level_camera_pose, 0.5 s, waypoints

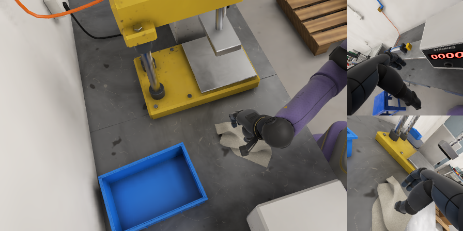R 120 796 345, 0 100 1, -39 -1 92, 40, tips 17 12 106, 26 68 106, 7 68 106. L 463 618 56, 0 100 0, 48 0 88, 83, tips 17 11 104, 26 -92 107, 7 -92 107. Camera 868, -10 89 45, 99 11 0
R530699336500600501461499592040t500500500i500500500m500500500 L616655264500600500548500588083t500500500i500500500m500500500

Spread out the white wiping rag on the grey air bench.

R528702331499600501494499600041
